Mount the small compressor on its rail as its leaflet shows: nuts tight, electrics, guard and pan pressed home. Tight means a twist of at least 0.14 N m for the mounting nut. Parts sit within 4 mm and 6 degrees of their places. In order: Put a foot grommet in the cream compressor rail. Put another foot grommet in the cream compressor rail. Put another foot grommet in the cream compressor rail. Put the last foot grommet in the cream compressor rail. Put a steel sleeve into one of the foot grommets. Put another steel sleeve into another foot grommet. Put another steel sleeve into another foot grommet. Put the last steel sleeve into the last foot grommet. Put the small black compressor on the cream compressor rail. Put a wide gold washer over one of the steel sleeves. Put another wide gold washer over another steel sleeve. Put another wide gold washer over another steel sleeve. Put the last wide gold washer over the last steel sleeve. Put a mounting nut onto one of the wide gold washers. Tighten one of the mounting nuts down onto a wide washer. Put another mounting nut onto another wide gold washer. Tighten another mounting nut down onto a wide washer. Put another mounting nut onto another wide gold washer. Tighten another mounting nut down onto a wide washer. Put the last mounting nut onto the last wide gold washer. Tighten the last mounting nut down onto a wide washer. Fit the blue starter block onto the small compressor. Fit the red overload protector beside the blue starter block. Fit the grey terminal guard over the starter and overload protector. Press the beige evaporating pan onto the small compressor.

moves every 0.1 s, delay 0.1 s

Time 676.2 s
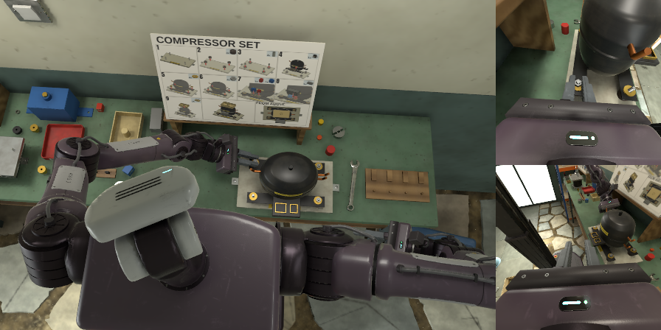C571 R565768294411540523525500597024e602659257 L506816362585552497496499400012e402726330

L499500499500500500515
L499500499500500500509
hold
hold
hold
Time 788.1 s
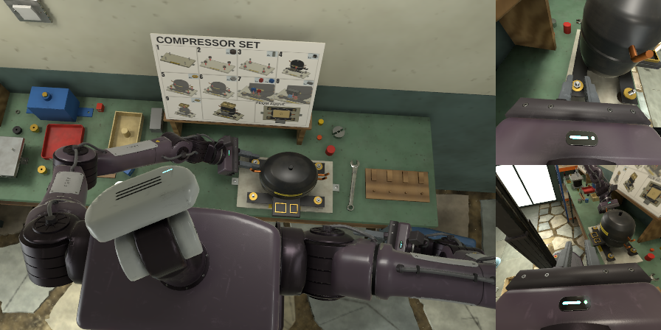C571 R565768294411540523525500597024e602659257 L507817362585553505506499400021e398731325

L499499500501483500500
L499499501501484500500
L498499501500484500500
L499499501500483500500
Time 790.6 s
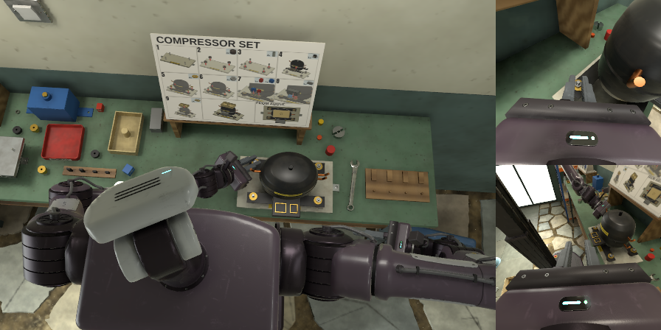C571 R565768294411540523525500597024e602659257 L506817364571553546554499416012e395740311

L501499497500516500500
L500499497501516500500
L500499497501516500500
L500499497500516500500
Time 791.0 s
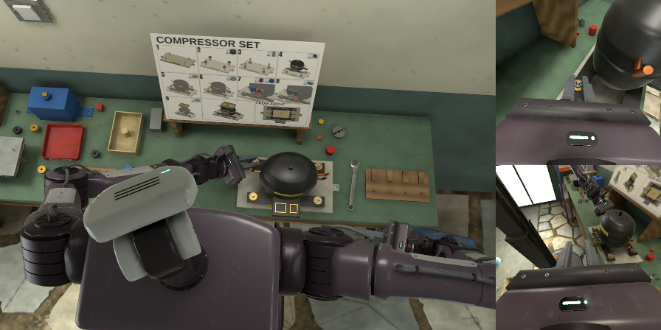C571 R565768294411540523525500597024e602659257 L507817363581553527532500405012e395735318

L500499497500516500500
L500499497500516500500
L500499497500516500500
L500499497500514500500
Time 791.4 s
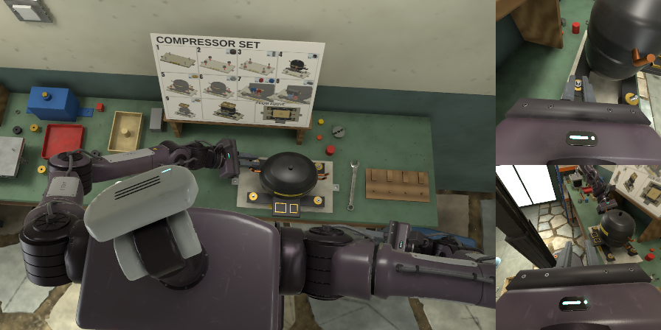C571 R565768294411540523525500597024e602659257 L507817363585553506507500400012e399730325

L500499498500511500500
L500499498500506500500
hold
hold
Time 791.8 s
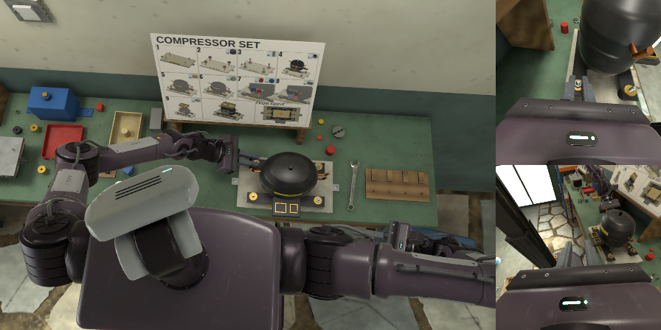C571 R565768294411540523525500597024e602659257 L507817362585553497496500400012e402728328

L500499498500500500514
L500499498500500500509
hold
hold
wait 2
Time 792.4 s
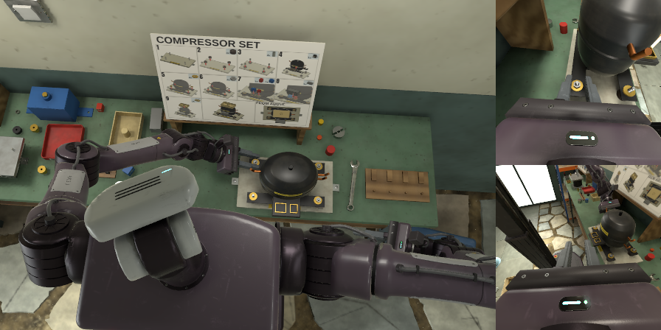C571 R565768294411540523525500597024e602659257 L507817362585553496496499400021e402728328

L498499501500497500500
L499499501500493499500
L499500500500489500500
L499499500500485500500
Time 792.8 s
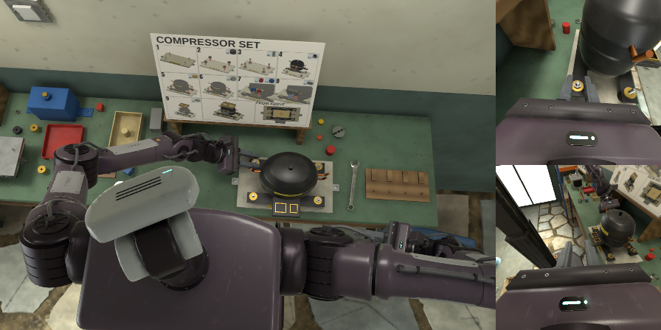C571 R565768294411540523525500597024e602659257 L507817362585553502503499400021e399730325

L499499500501484500500
L498500500501483500500
L499499501500483500500
L499499500500484500500
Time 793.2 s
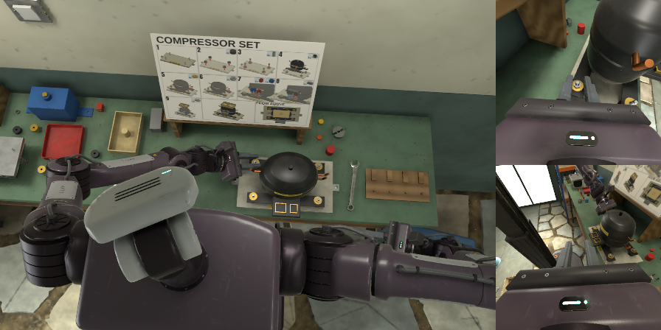C571 R565768294411540523525500597024e602659257 L507817363581553524528500404021e395735318

L499499500500484499500
L499499500500483499500
L499499500500483500500
L499499499500484500500
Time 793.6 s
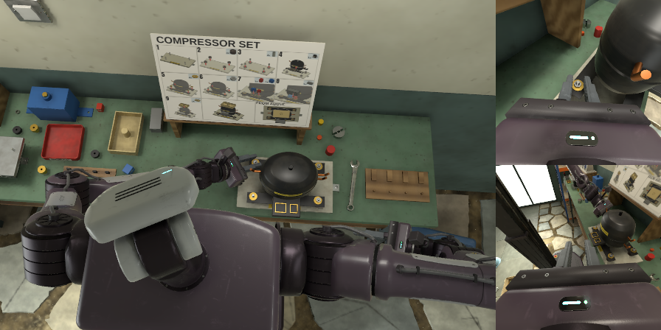C571 R565768294411540523525500597024e602659257 L507817363573553543551499414021e395740311

L498499500501485500500
L498499500501487500500
L499500500500491500500
hold
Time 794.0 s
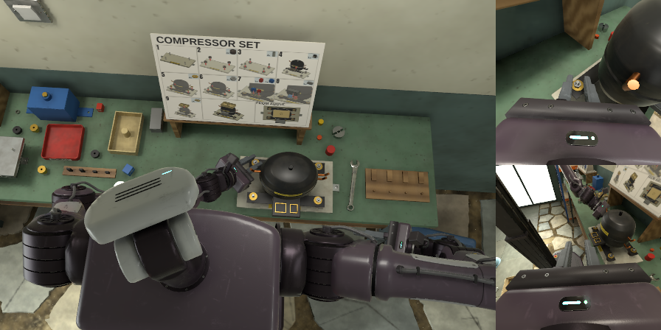C571 R565768294411540523525500597024e602659257 L507817363562553558568499427021e398744306

hold
L499499499
L499499498500500500479
hold
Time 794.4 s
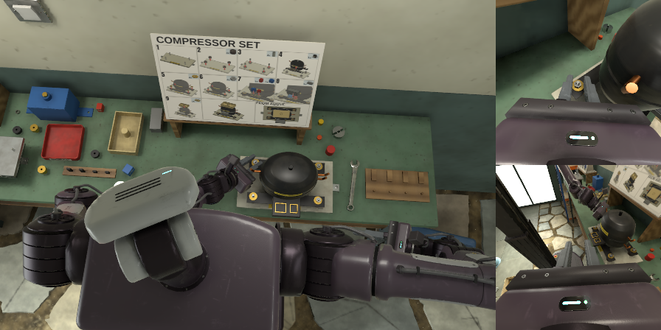C571 R565768294411540523525500597024e602659257 L506817364561553559570499428021e398744306

L499499499
hold
hold
hold
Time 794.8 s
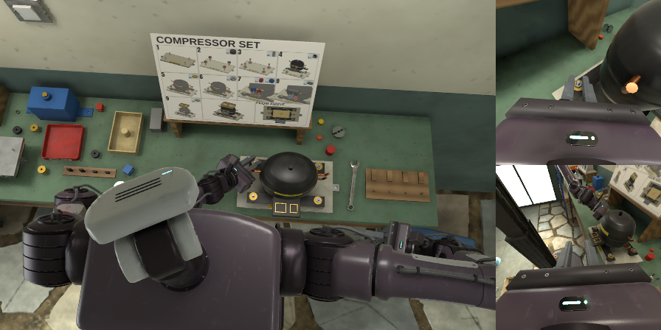C571 R565768294411540523525500597024e602659257 L506817364561553559570500428013e398744306

hold
hold
L500499498500503500500
L500499498500507499500
L500499498500511499500
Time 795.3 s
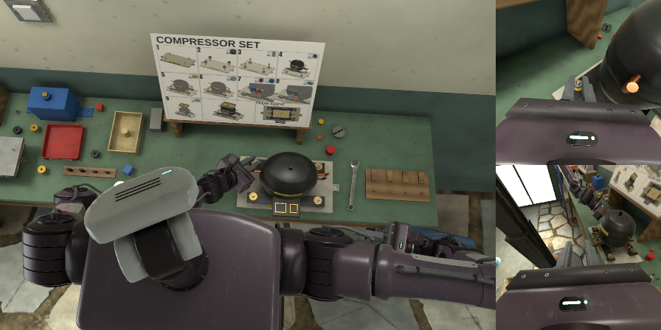C571 R565768294411540523525500597024e602659257 L506817364564553556566500425013e397743307

L501500498500515500500
L501500498500516500500
L501499498500516500500
L501499498500517500500
